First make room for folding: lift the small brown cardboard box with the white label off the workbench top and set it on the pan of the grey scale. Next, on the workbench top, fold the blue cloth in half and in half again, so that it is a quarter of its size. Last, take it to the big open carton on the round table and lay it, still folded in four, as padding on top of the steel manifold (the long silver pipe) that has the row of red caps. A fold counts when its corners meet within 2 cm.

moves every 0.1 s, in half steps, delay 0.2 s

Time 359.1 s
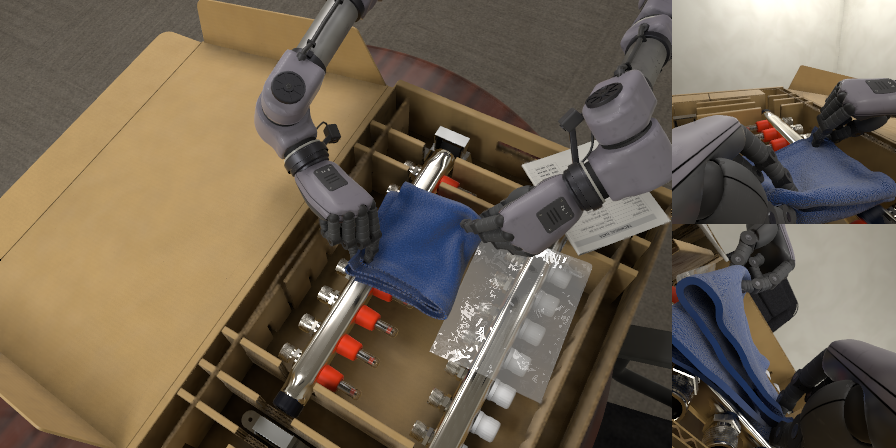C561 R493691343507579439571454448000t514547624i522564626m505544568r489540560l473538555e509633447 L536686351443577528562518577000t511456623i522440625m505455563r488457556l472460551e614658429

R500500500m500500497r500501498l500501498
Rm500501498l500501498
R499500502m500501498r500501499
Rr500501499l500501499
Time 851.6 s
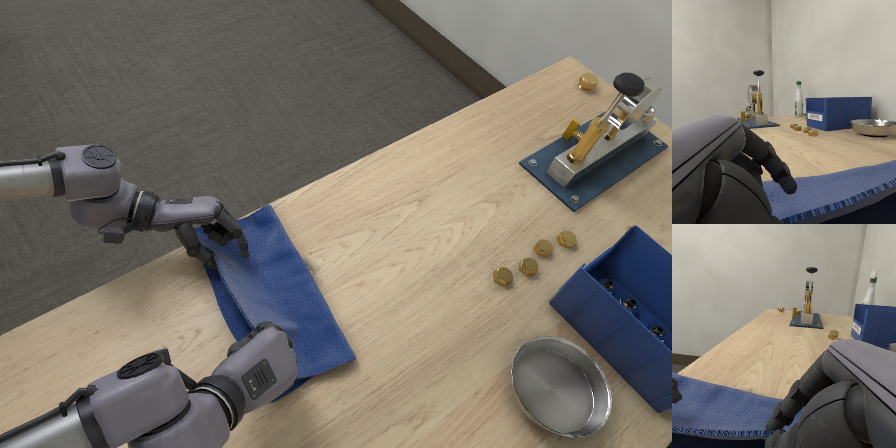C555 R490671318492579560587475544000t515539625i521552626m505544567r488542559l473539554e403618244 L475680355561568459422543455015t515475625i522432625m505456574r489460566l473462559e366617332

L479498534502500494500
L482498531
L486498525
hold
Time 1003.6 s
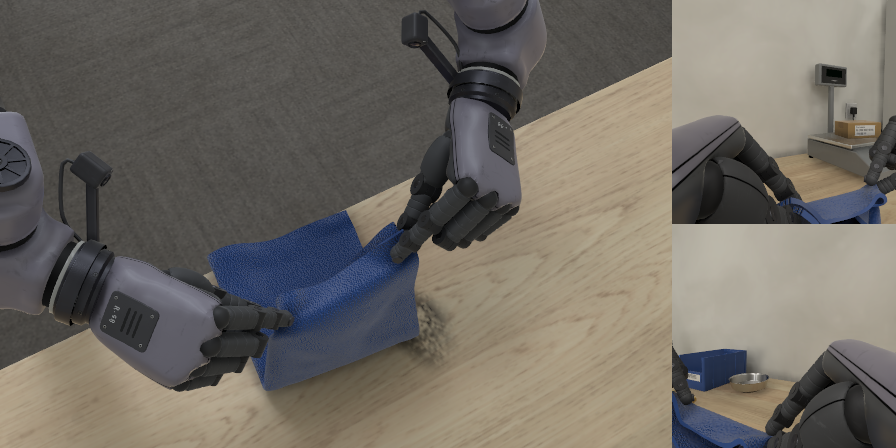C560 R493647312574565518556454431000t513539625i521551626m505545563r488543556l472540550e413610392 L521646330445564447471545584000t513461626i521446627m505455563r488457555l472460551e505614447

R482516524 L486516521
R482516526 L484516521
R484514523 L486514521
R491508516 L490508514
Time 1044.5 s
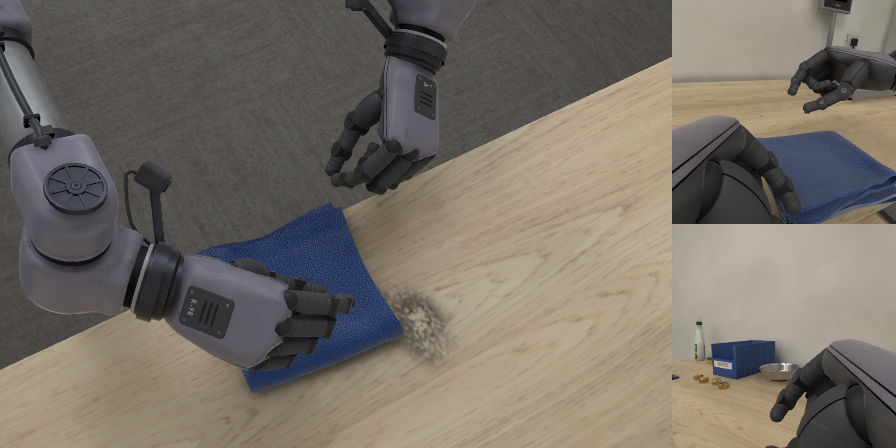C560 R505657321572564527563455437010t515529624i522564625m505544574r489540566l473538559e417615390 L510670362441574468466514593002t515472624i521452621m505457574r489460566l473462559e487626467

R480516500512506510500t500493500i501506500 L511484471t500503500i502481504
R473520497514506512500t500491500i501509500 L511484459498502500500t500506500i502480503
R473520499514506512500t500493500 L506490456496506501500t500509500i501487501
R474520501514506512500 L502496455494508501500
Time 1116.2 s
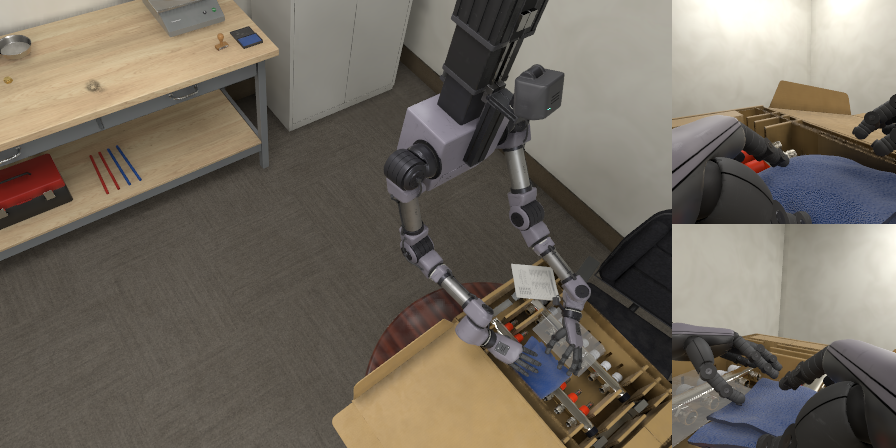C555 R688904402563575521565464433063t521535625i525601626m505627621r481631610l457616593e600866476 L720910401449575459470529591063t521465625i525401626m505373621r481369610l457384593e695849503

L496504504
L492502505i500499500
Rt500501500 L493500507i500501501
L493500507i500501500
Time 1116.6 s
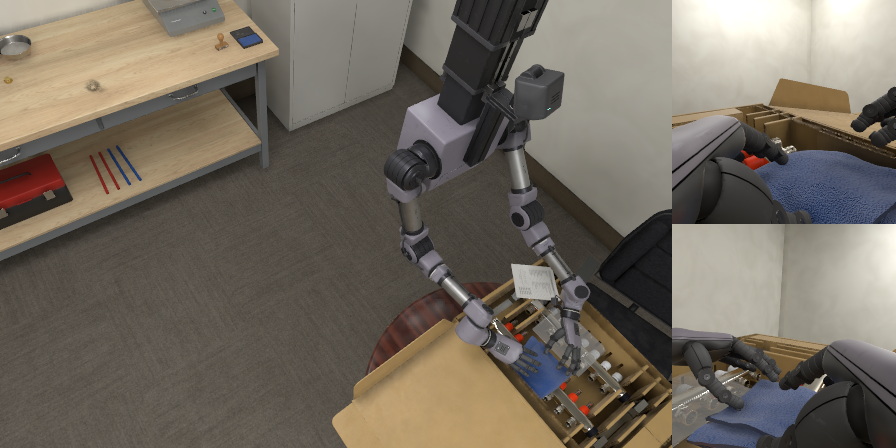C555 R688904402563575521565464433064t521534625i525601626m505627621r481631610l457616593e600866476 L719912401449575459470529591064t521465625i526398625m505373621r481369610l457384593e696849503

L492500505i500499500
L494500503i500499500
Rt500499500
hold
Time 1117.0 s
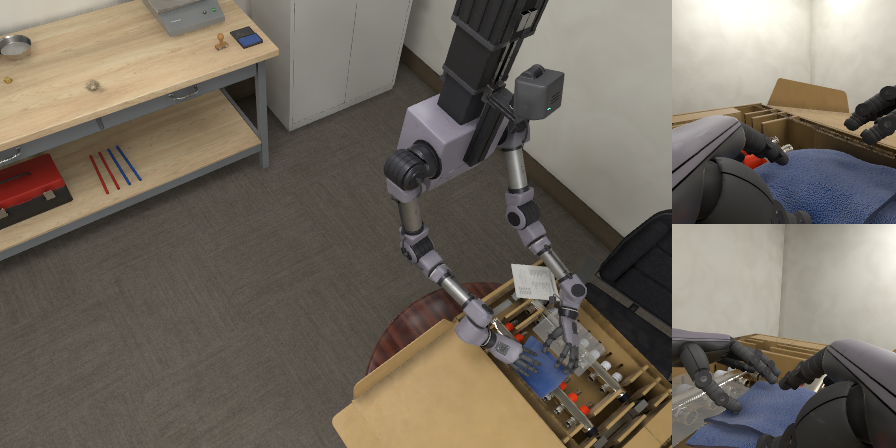C555 R688904402563575521565464433064t521535625i525601626m505627621r481631610l457616593e600866476 L718912403449576459470529591065t521465625i526397625m505373621r481369610l457384593e693851505

Li500498500
hold
Rt500501500 L500496502
L498494504i500501501
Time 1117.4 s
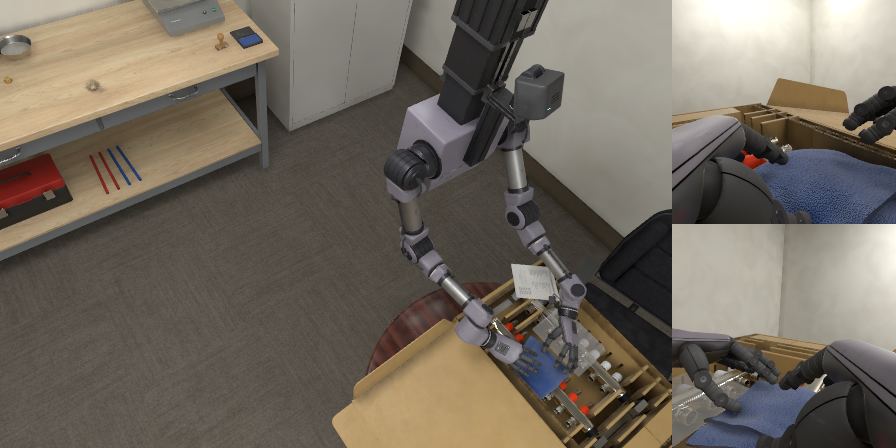C555 R688904402563575521565464433064t521534625i525601626m505627621r481631610l457616593e600866476 L718912403449575459470529591065t521465625i526397625m505373621r481369610l457384593e693852505

L496494504
Ri500502499 L494498505498500500500
Rt500499500 L494498505i500498499
L494500505t500501500i500498499
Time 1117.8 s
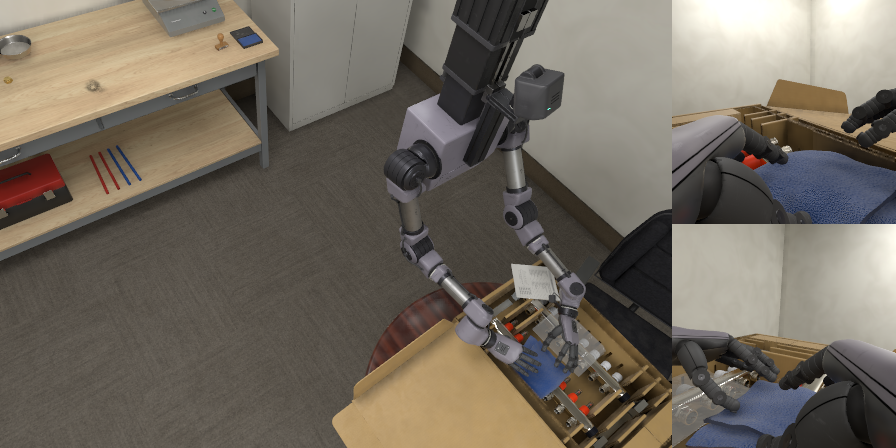C555 R688904402563575521565464433064t521535625i525601626m505627621r481631610l457616593e600866476 L717911403449575459470529591064t521465625i526399626m505373621r481369610l457384593e692853506

Ri500503499 L492500505
Ri500503499 L492500505
Rt500501500 Lt500499500i500497500
Li500497499
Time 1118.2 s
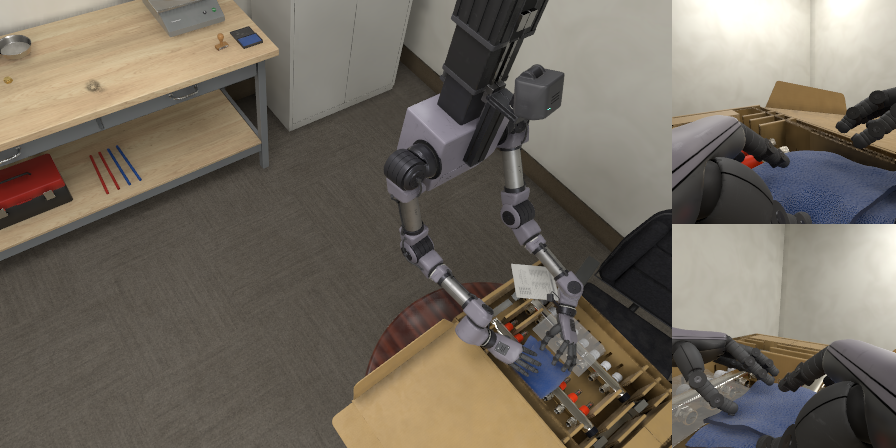C555 R688904402563575521565464433063t521534625i525599626m505627621r481631610l457616593e600866476 L716911404449575458470530590064t521466625i525401626m505373621r481369610l457384593e690854508

hold
hold
R500478496500494500500 L504470502504500498500i500499500
R501456490500488500500 L506440503506498495500
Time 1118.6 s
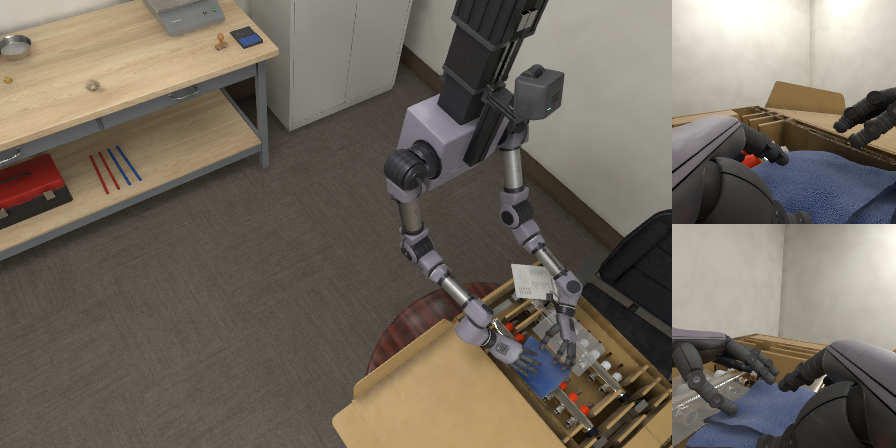C555 R688904402563575521565464433062t521535625i525599626m505627621r481631610l457616593e600866476 L716911405449575458470530590064t521465625i525399626m505373621r481369610l457384593e690855508

R502442484500486498500 L511426509511496489500
R502442484500486500500 L516430519517492484500i500499500
R503442486502486500500 L521434526520488480500i500498500
R501448488502486500500 L521444528518488480500i500498499
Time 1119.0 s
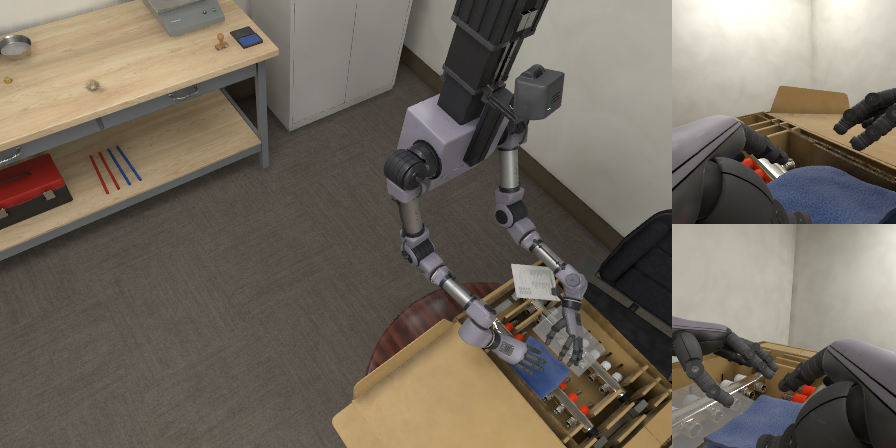C555 R688895401562574526570464438062t521535625i525599626m505627621r481631610l457616593e600865472 L718900406454580461469527591064t521465625i526398625m505373621r481369610l457384593e686857510

R501466492i500502499 L514464517513494487500t500501500
R500486496 L505488508506498495500i500501501
hold
Ri500503500
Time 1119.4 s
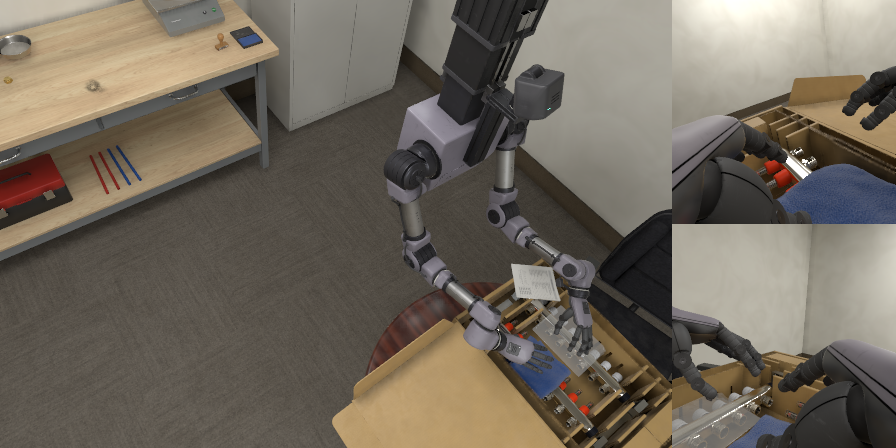C555 R688886399559574531574464443062t521535625i525598627m505627621r481631610l457616593e601863466 L722890411466588467466521592066t521465625i526396625m505373621r481369610l457384593e680859511

Li500499499
Lt513493498i501492497m500498499
Ri500503499 Lt535476488i502480491m500491495r500497498l500498498
Lt543459473i504465479m500483490r499493495l499497497
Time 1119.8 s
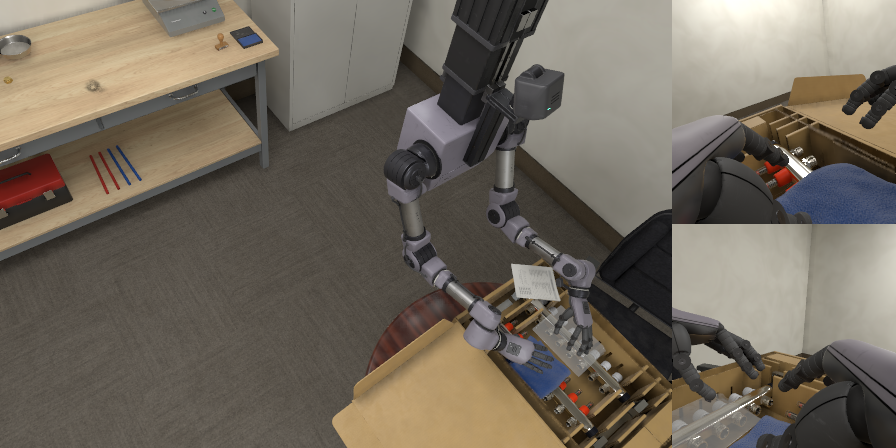C555 R688886399559574531574464443062t521535625i525599626m505627621r481631610l457616593e601863466 L722890411466588467466521592064t522466625i525400626m505373621r481369610l457384593e679859511

Lt529448460i504465475m500483489r499489490l499495495
Lt499451460i503477481m500484488r499489490
Lt488469475m500489490
Lt492489492i501495494m500494494l499498497
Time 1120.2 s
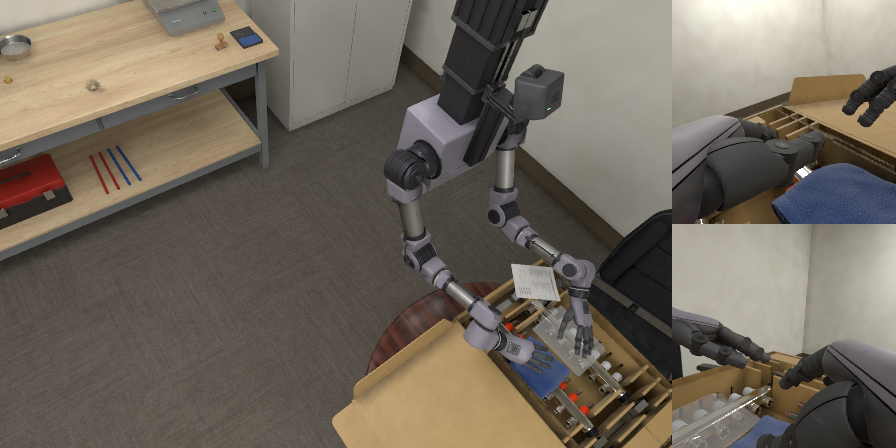C555 R688886399559574531574464443064t521535625i526601625m505627621r481631610l457616593e601863466 L722890411466588467466521592043t570419592i529366607m505356610r480360603l456381589e680859511

Lt497500502i500498498m500505504r500501501
Rt500499500 Lt496508510i499507506m500554524r503527519l502507506
Lt489514514i498520514m500601502r508581517l509544517
Lt480519514i498520513m500598459r509603477l516577495
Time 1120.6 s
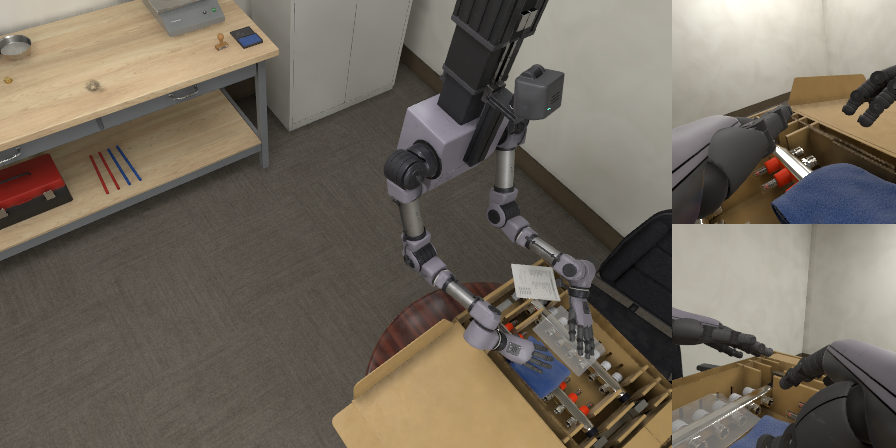C555 R688886399559574531574464443064t521535625i526601625m505627621r481631610l457616593e601863466 L722890411466588467466521592027t559400578i530362604m505352607r480357599l456380589e680859511

Lt481515509i498514508m500558442r505574441l514573460
Lt486510504m500515461r501528445l507538449
Lt494505503i500502500m500501488l501507468
Lt497502501m500500494r500499494
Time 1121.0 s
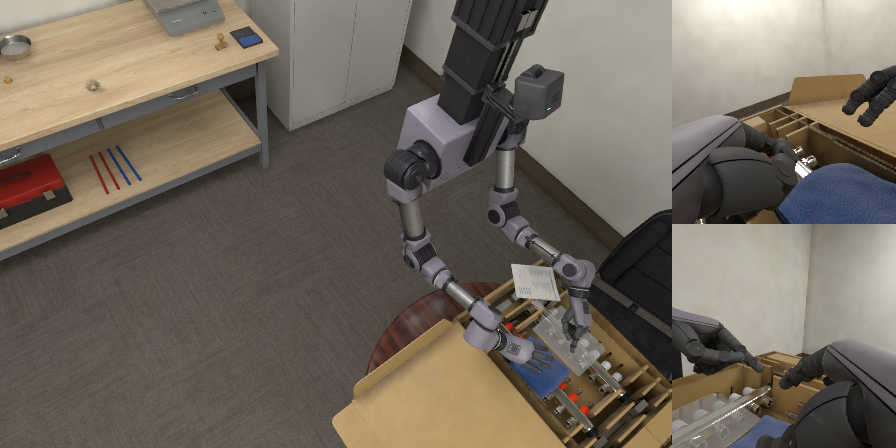C555 R688886399559574531574464443065t521534625i526601625m505627621r481631610l457616593e601863466 L722890411466588467466521592000t538418593i527388622m505460574r489463572l473463574e679859511

Li500500499m500499495
R500510500e500510500 L500510500t499501501i500498498e500510500
R500526500e500526500 L500526500t499500499e500526500
R500544500e500540500 L500542500e500540500
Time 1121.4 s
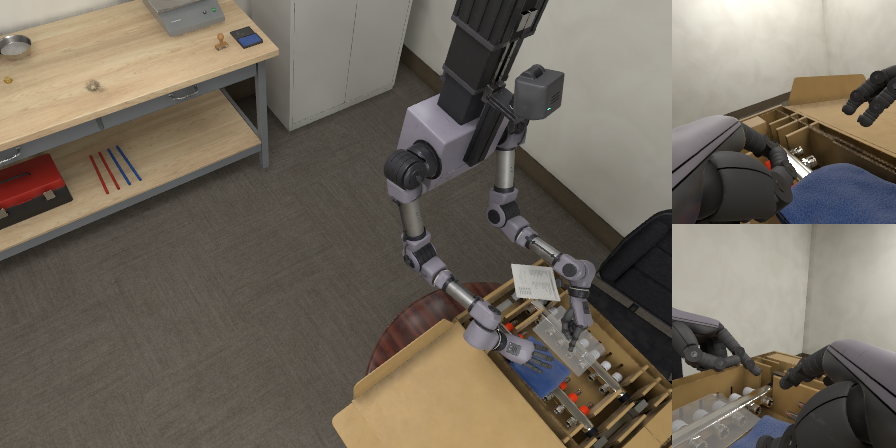C555 R688887399559574531574464443065t521534625i526601625m505627621r481631610l457616593e601863466 L722891411466588467466521592000t533422595i526393624m505460565r489462559l473464555e679859511

R500552500e500546500 L500552500e500546500
R500554500e498546500 L500554500e500546500
R500548500e500546500 L500548500e500546500
R500534500e500544500 L500534500e498544498
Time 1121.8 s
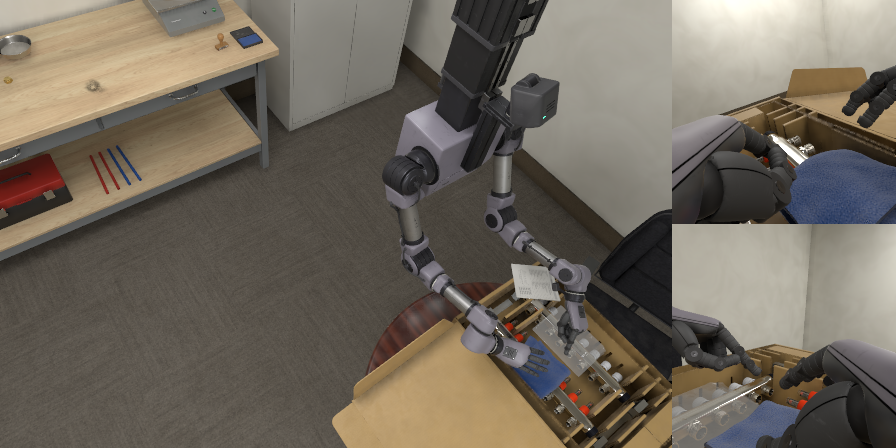C555 R688896399559574531574464443065t521534625i526602625m505627621r481631610l457616593e601870466 L722900411466588467466521592000t533421594i526394624m505460564r489462559l473464555e680866511

R500516500e502528500 L500516500e500528498
hold
hold
hold
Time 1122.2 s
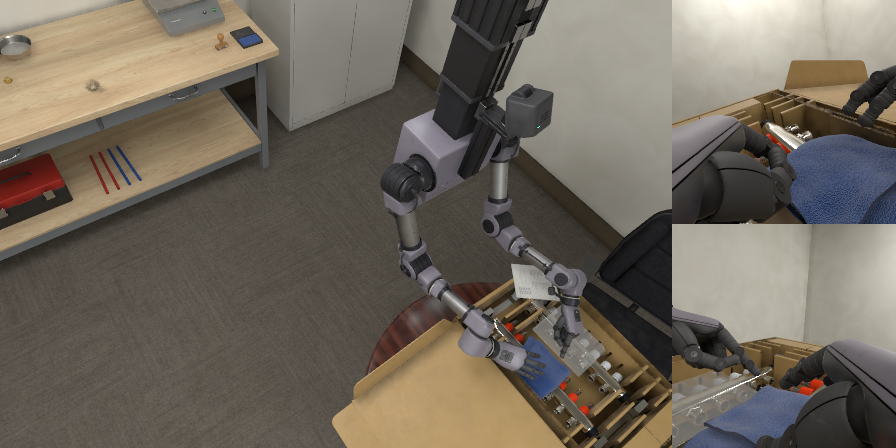C555 R688901399559574531574464443065t521534625i526602625m505627621r481631610l457616593e601878466 L721905411465588467466521592000t533422594i526394624m505460564r489462559l473464555e679874511

hold
L519506474
L537510448
L550512433
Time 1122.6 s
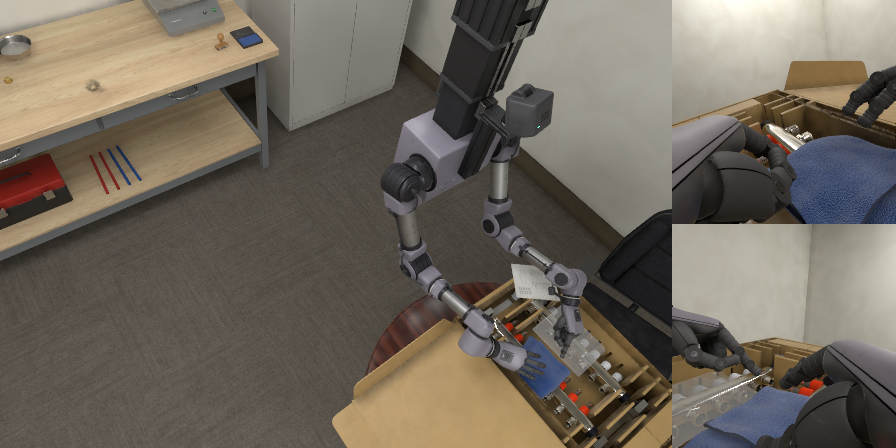C555 R688901399559574531574464443065t521534625i526602625m505627621r481631610l457616593e601878466 L722905411465588467466521592000t533422594i526394624m505460564r489462559l473464555e680874511

L548522437
L534544454
L519558474
L507550493
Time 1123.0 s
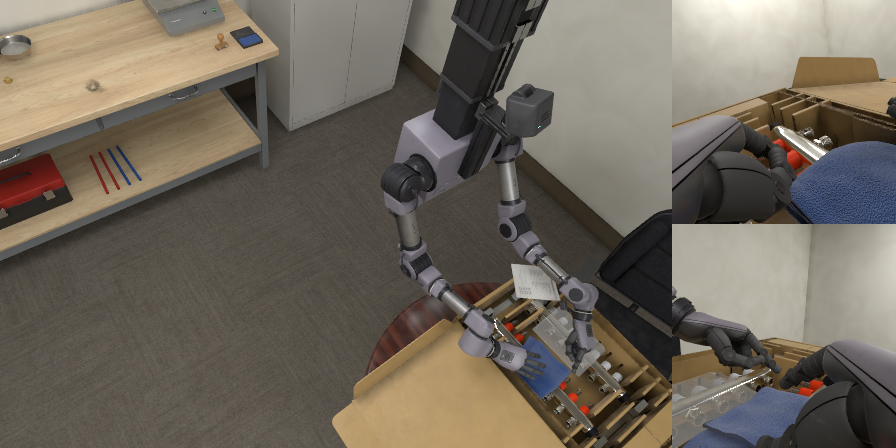C555 R688901398559574531574464443065t521534625i526602625m505627621r481631610l457616593e601878466 L731909398465588468466520592000t532422594i526394624m505460564r489462559l473464555e690865501

L500526504
L495512509500500498500
L493504509
L491500509
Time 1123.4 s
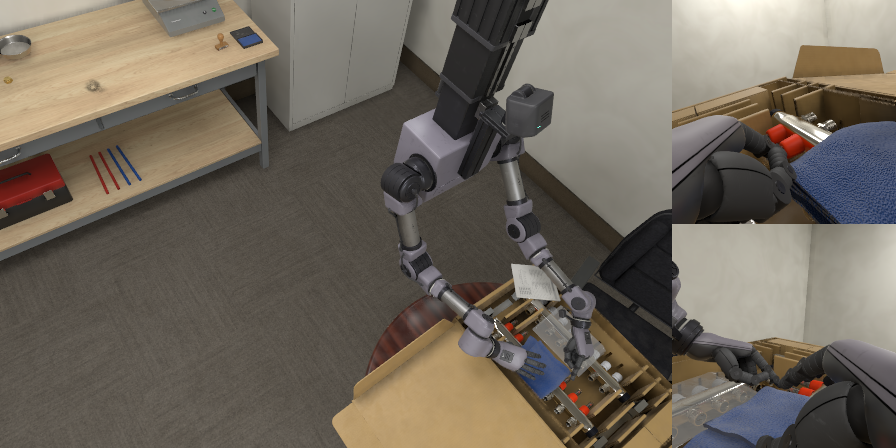C555 R688901399559574531574464443065t521534625i526602625m505627621r481631610l457616593e601878466 L732917397465588467466521592000t532422594i526394624m505460564r489462559l473464555e695859497

L491496509
L491496509
L493498509
L497498506
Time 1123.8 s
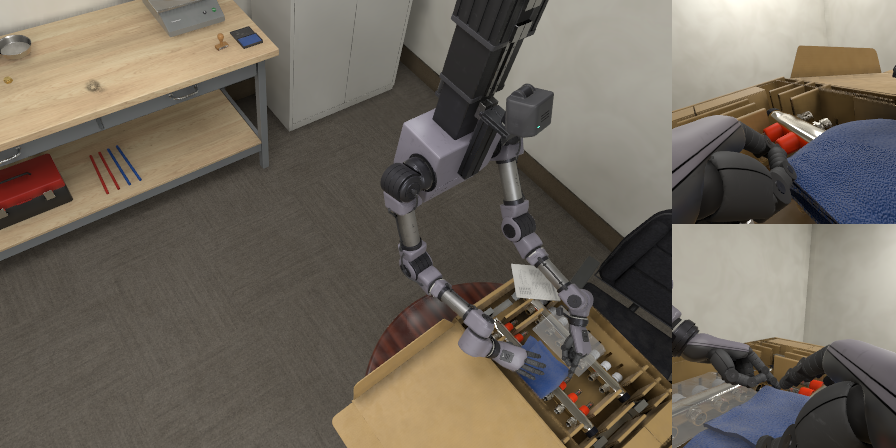C555 R688901399559574531574464443065t521534625i526602625m505627621r481631610l457616593e601878466 L730917398466588467466521592000t532422594i526394624m505460564r489462559l473464555e692862499

hold
hold
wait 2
L504496496
L507494489
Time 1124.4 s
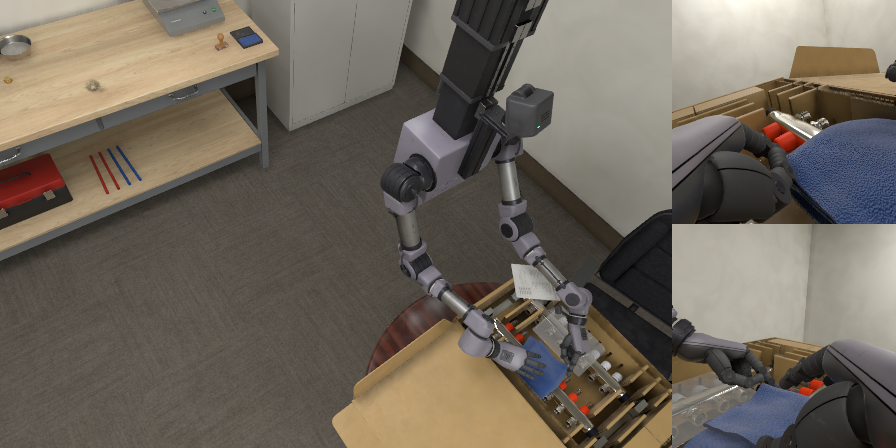C555 R688901399559574531574464443065t521534625i526602625m505627621r481631610l457616593e601878466 L730917399466588468466521592000t532422594i526394624m505460564r489462559l473464555e691864500

L507484487
L503476492
L496470500
L489474511
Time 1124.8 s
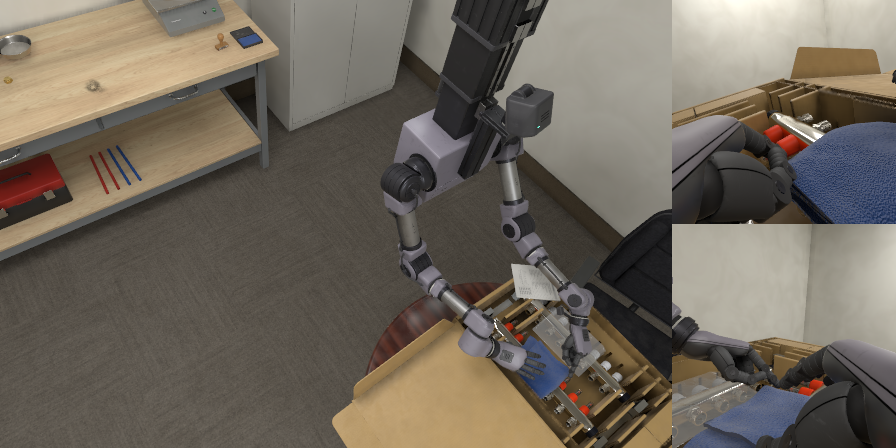C555 R688901399559574531574464443065t521534625i526602625m505627621r481631610l457616593e601878466 L731916398466588468466521592000t532422594i526394624m505460564r489462559l473464555e692862499

L480484524
L475498531500500502500
L480504522
L493502509
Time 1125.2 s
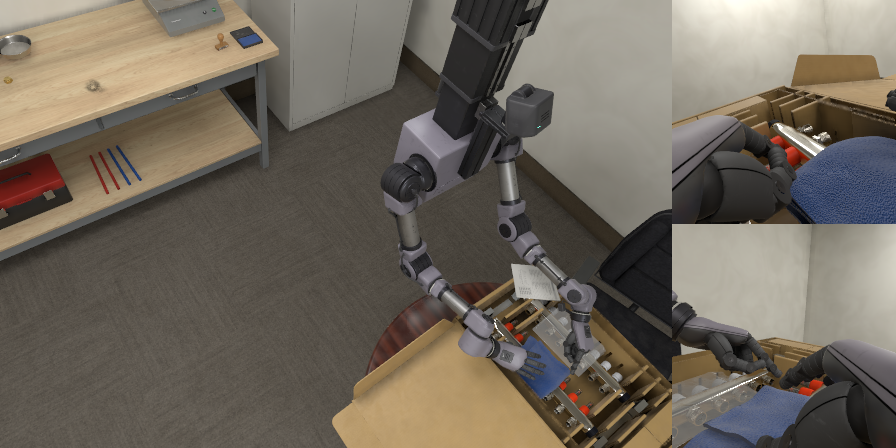C555 R688901398559574531574464443065t521534625i526602625m505627621r481631610l457616593e601878466 L729910400466588467466521592000t532422594i526394624m505460564r489462559l473464555e689865501

hold
hold
hold
hold
